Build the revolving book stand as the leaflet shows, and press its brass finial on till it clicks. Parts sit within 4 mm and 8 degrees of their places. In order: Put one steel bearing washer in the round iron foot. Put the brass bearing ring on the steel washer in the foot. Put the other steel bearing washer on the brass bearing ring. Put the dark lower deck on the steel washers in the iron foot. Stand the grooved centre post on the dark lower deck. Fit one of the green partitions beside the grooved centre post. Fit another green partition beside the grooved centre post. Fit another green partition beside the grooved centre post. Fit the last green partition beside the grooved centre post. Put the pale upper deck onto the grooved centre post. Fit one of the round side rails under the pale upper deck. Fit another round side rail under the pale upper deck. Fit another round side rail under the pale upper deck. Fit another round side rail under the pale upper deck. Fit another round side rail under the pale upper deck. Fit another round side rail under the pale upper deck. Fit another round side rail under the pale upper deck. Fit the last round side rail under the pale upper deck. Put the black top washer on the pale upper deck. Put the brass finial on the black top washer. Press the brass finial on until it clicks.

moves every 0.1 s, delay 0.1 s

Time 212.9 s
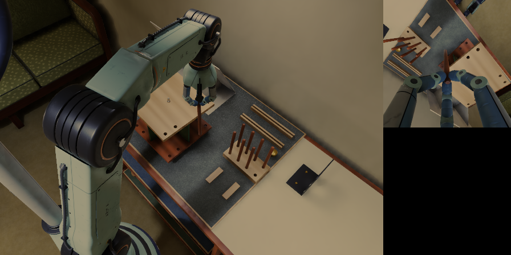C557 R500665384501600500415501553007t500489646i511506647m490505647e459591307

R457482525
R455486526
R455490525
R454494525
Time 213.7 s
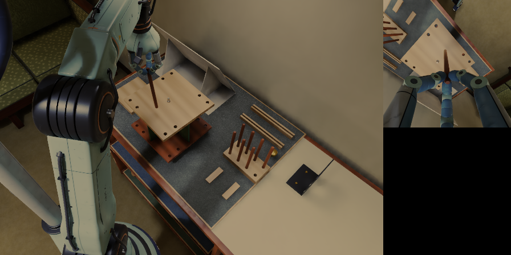C557 R460657405500600500415501553007t500489646i511506647m490505647e450595320

R456509523
R464508519
R474506514
R486504507
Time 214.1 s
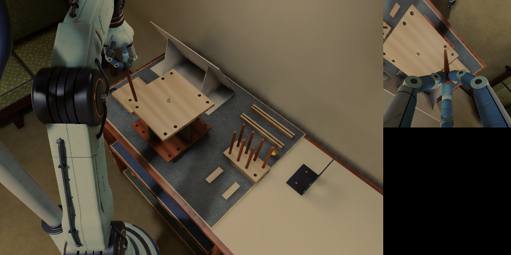C557 R443661414500600499415501553007t500489646i511506647m490505647e445599328

hold
hold
hold
R502503505501500503500
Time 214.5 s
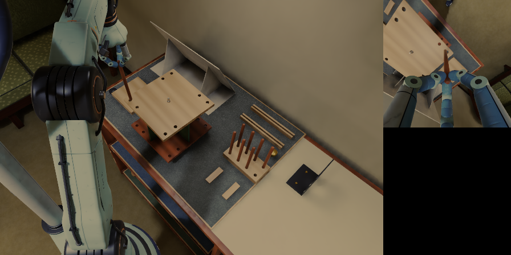C557 R441661415500600500415500553007t500489646i511506647m490505647e445599328

R503505509502500505500
R502505506
R500503502
R499503500
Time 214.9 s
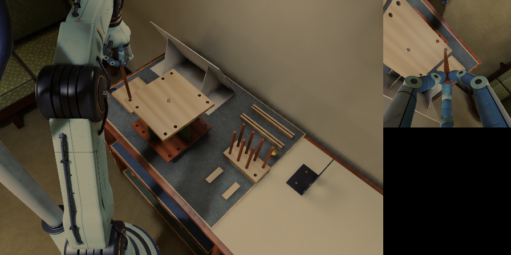C557 R441663418495600501415495553007t500489646i511506647m490505647e446600330

R500504500
R500505500
R500506499
R500507499
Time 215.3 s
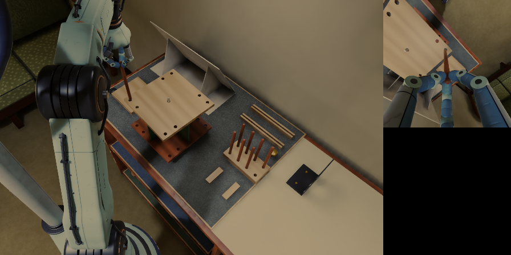C557 R441665418495600501415495553007t500489646i511506647m490505647e446600329

R500507500
hold
R500501500
hold
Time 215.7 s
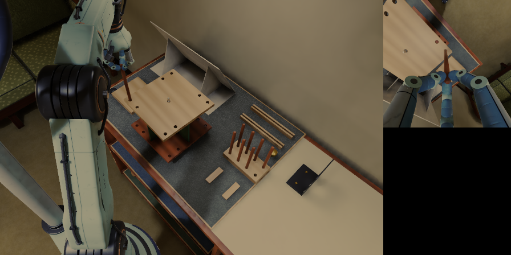C557 R441667418495600501415495553007t500489646i511506647m490505647e446600330

hold
R500509500
R500520500
R500532500
R500540499
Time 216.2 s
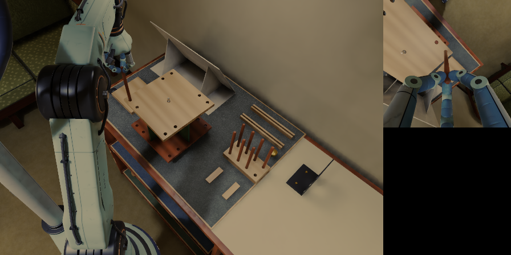C557 R441671418495600501415495553007t500489646i511506647m490505647e446600330

R500547499
R500548499
R500542499
R500529499
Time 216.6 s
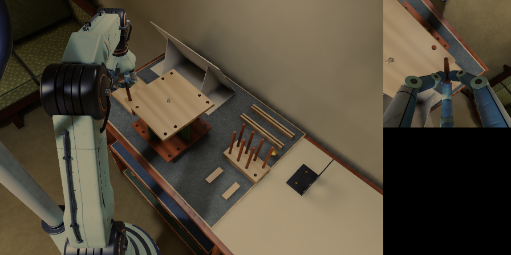C557 R441691417495600501415496553007t500489646i511506647m490505647e446602333

R500515499
R500504499
hold
hold
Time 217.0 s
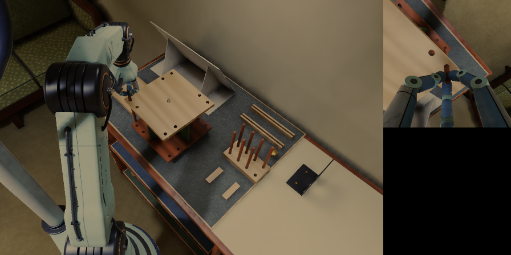C557 R441699417496600502415495553007t500489646i511506647m490505647e446603335

R500505500
R500511500
R500514500
R500514500
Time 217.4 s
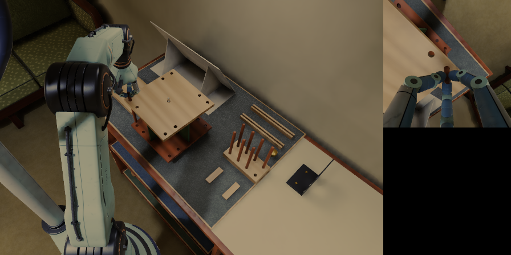C557 R441702417496600501415495553007t500489646i511506647m490505647e446604336

R500513500
R500511500
R500506500
hold
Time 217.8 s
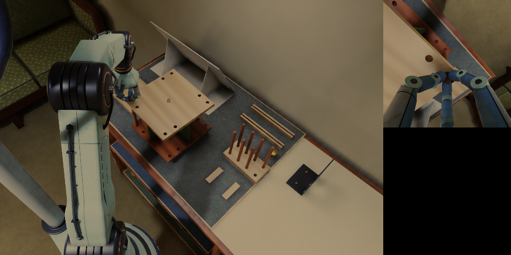C557 R441707416496600501415495553007t500489646i511506647m490505647e446605337

hold
Rt500501501i499500500m501500500
R500500500t500499500i499500500m501500500
Rt500498500i502501500m498501500
Rt500496499i503502499m497502499
